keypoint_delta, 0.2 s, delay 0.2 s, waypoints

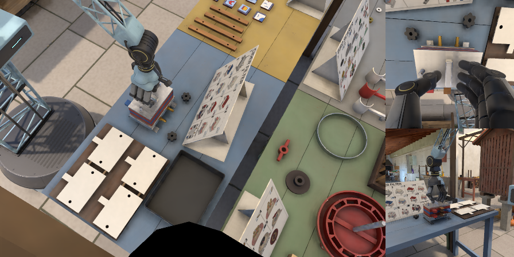R -143 1078 640, -2 100 -4, -52 -5 -85, 36, tips 0 -31 176, 30 28 178, 0 28 178, -30 29 178. Base. Camera 1222, 3 91 41, 100 -3 0

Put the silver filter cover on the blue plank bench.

R501510501496499495502499502t500500500i500500500m500500500r500500500 B500500500
